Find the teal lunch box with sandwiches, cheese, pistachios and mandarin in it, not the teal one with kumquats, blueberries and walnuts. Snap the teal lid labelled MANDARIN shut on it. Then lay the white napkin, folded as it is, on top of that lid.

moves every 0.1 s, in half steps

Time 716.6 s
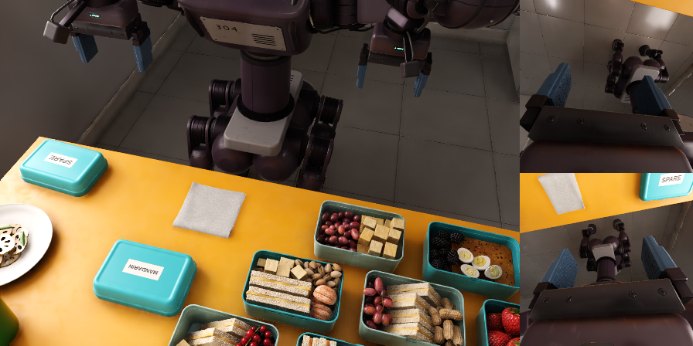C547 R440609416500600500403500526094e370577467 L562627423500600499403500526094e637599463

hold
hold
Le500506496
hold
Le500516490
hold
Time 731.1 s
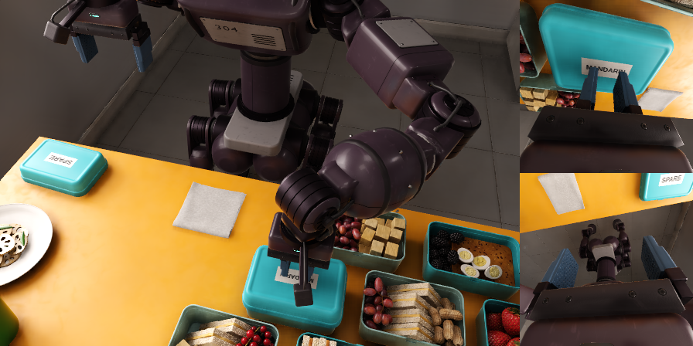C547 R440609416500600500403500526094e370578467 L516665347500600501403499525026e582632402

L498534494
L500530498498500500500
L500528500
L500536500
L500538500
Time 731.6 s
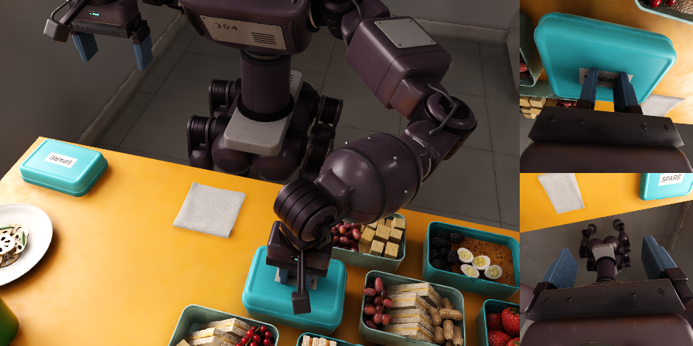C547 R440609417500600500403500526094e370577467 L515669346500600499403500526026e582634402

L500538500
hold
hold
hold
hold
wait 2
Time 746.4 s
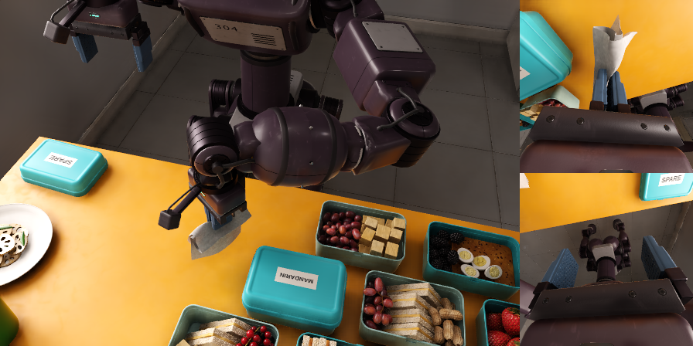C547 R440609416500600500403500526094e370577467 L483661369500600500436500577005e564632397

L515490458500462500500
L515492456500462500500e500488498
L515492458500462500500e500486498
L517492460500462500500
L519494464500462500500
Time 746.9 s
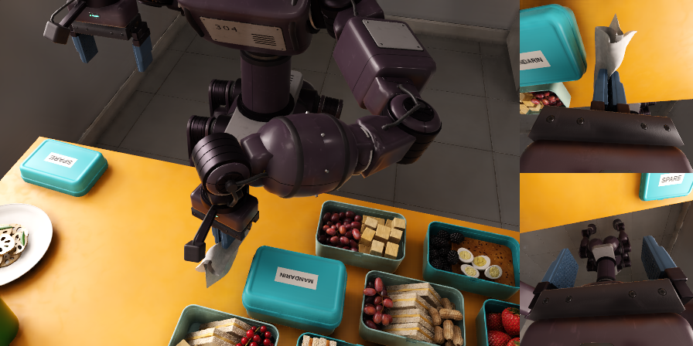C547 R440609416500600500403500526094e370578467 L487659358500600500414500551003e564630397

L525496468500462500500
L545502467500466500500
L567504465498470500500
L575508469498478494500
L568510479496486486500
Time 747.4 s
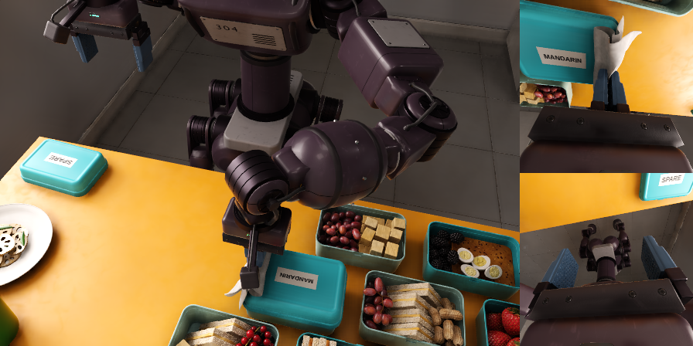C547 R440609416500600500403500526094e370578467 L501660350502600499404502527003e570630398

L556510485496494478500
L552508487494498476500e514482502
L548508487494500474500e512472502
L544508489494500476500e512470502
L528512494e510482502
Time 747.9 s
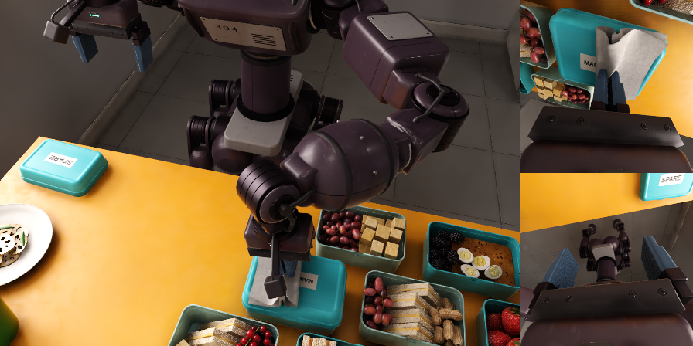C547 R440609416500600500403500526094e370578466 L513662346522597493406523525003e575625399

L516516496500500500500
L506518498502500508500
L502518500502500512500
L498516502502500512500
L500514500504500512500
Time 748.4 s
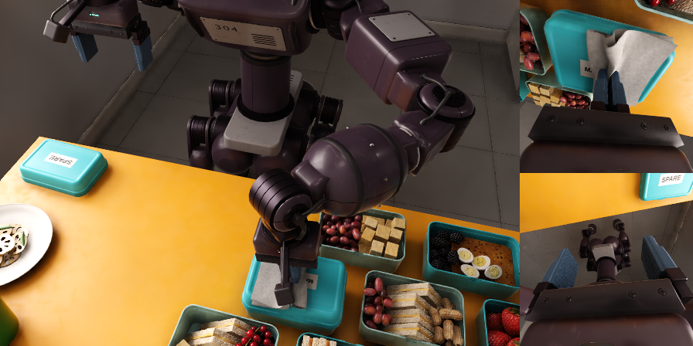C547 R440609417500600500403500526094e370578467 L514666346515599495405516526003e578626400

L500510498502500512500
L502510498502500512500
L502512500504500514500
L502514500504500514500
L500514500504498512500
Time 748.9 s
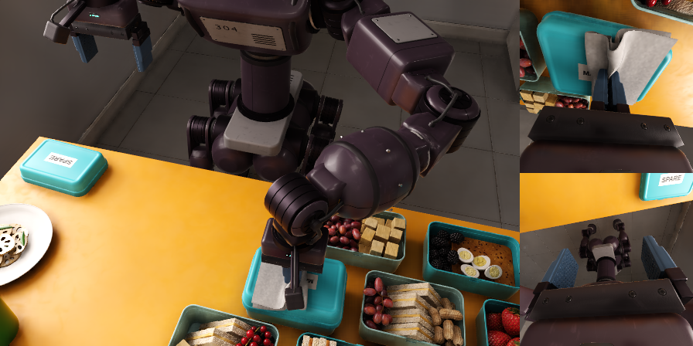C547 R440610416500600500403500526094e370578466 L515667346504600498403504526003e581628401

L500514500504500510500
L500514500502500508500
hold
hold
hold
hold
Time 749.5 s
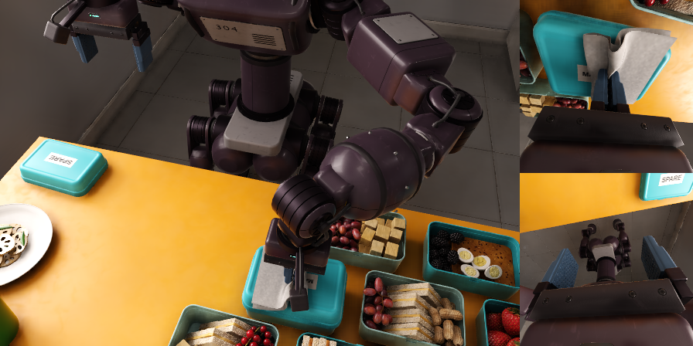C547 R440610416500600500403500526094e370578466 L515667346499600499403500526003e583629402

L504516498502500500540
L510518498502500500540
L518518496500500498540
L526516494500500498540
L526510494500500498540
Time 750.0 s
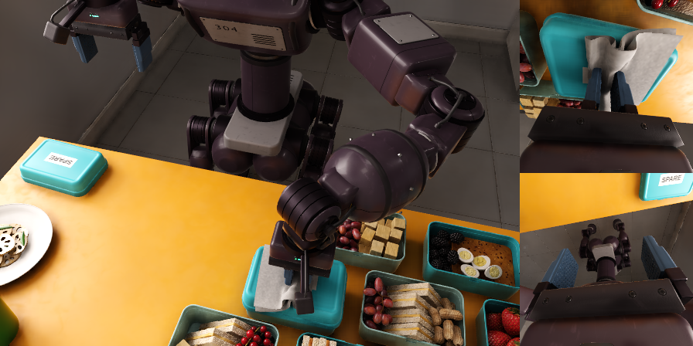C547 R440610416500600500403500526094e370578466 L517668345499600499403500526025e584629402

L524510496500500500530
L518510496
L512506498
L506488500502500498497
L506466504
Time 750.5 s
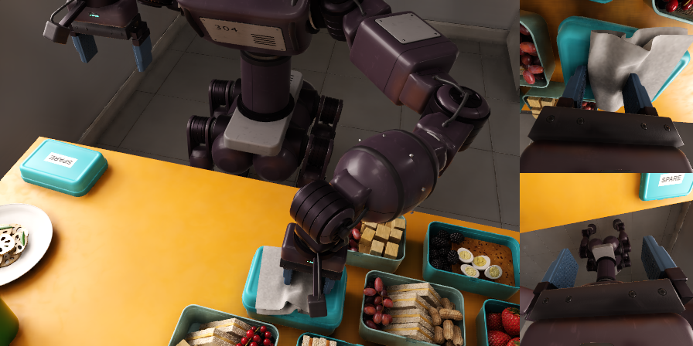C547 R440610416500600500403500526094e370578466 L521668345499600500403499526055e586629403

L504438514
L506424530e518460508
L511424540
L513430542
L509446536
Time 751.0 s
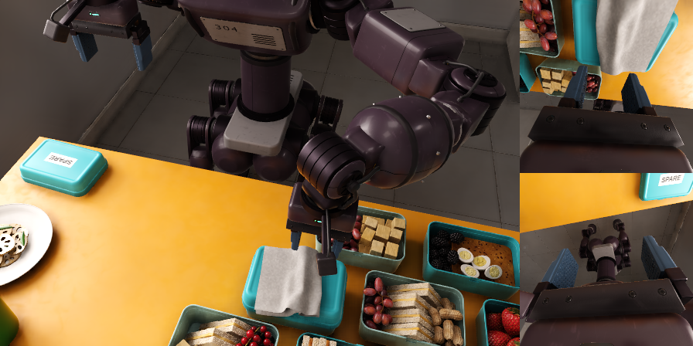C547 R440609416500600500403500526094e370578467 L523650352499600500403500526052e591620405

L506458526
L504480514500500498503
hold
L498502500
hold
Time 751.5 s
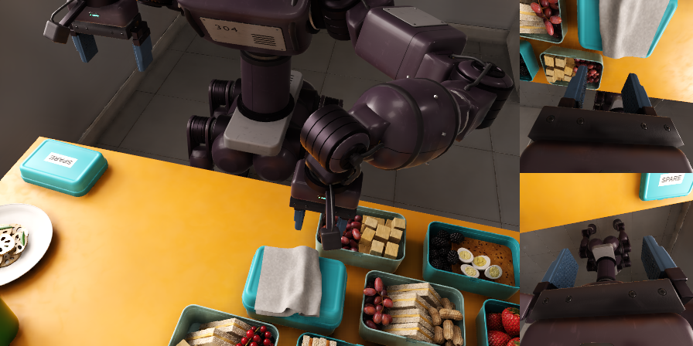C547 R440609416500600500403500526094e370578466 L524645355500600499403500526052e593618406

L500500500
hold
hold
hold
hold
L488524486500498502500
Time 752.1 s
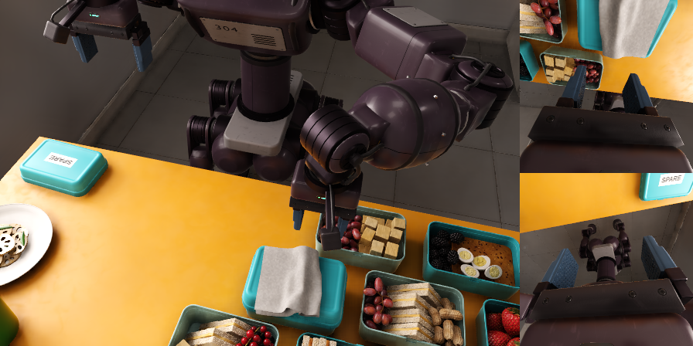C547 R440609416500600500403500526094e370578466 L524644355500600499403500526055e593618406

L476550470502494502500
L465576457502490500500
L463584453502488500500
L473578464500492500500e466530487
L486566482
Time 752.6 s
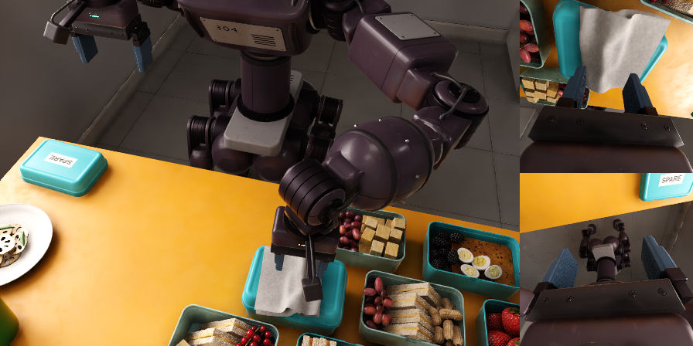C547 R440610416500600500403500525094e370578466 L516661346500600501402499519055e583626402

L496548494
L498536498
L500520498
L500510500500500500497
L500510500500500500496
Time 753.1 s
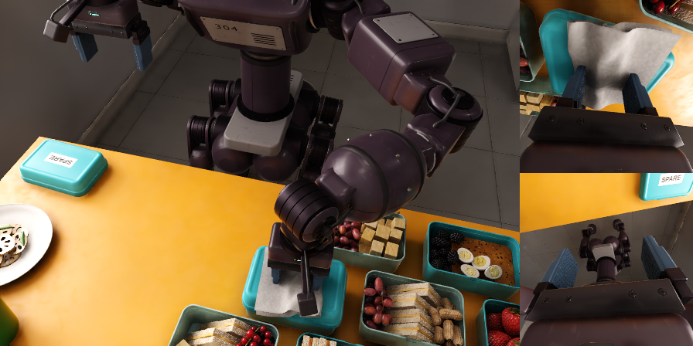C547 R440609417500600500403500526094e370578467 L516668345500600500402500519055e582629402

L500510500500500502509
hold
hold
hold
hold
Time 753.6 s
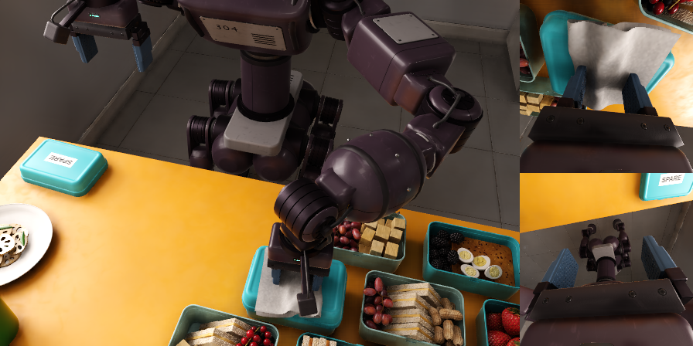C547 R440610416500600500403500526094e370578466 L516668345500600499402500519054e583629402

L504510500502498500528
L510510500
L518510498
L520508498
L516508498
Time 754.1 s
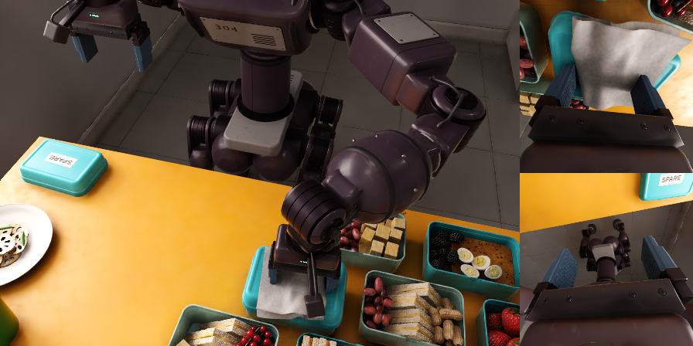C547 R440610416500600500403500526094e370578466 L518668345499600500402499518082e584629402

hold
hold
L504504502
L504488502
L504466504
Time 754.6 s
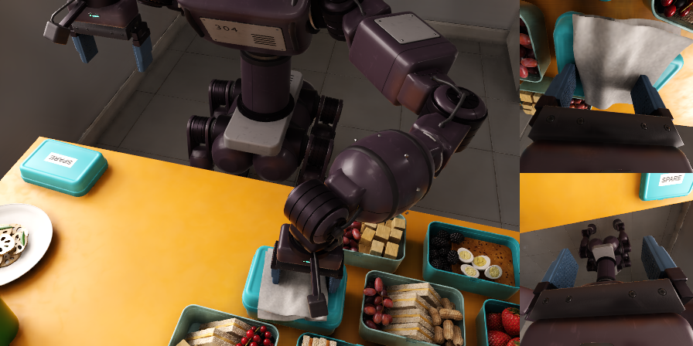C547 R440610416500600500403500526094e370578466 L519667345500600500402500518082e585629403

L506438516
L509424532
L511424544
L513436548e530466515
L511450542e526470514
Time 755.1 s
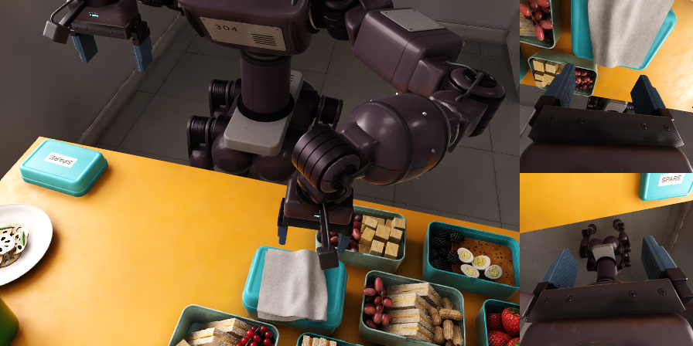C547 R440609416500600500403500526094e370578467 L522649354500600500402500518082e590621405

L509462532
L504480518
hold
hold
L500500498500502500500
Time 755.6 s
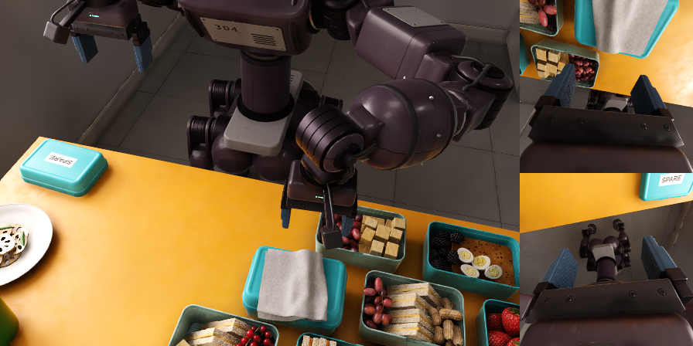C547 R440609416500600500403500526094e370578466 L523645357500600500402500518082e593618406

L500500500
hold
hold
hold
hold
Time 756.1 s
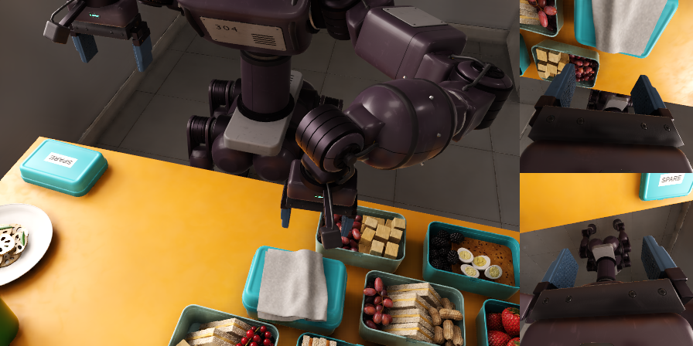C547 R440609416500600500403500526094e370578467 L523645357500600500402500519082e593618406

hold
hold
hold
hold
hold
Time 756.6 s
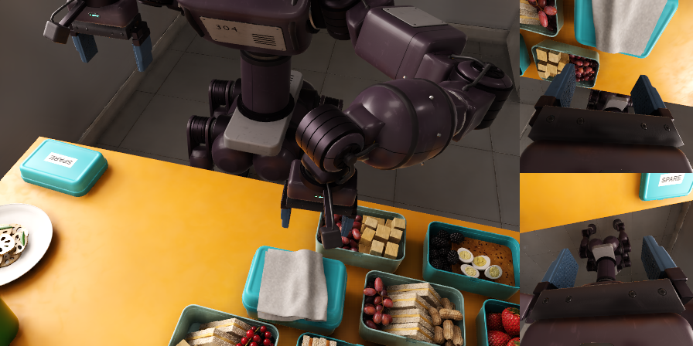C547 R440609416500600500403500526094e370578467 L523645357500600500402500519082e593618406

done
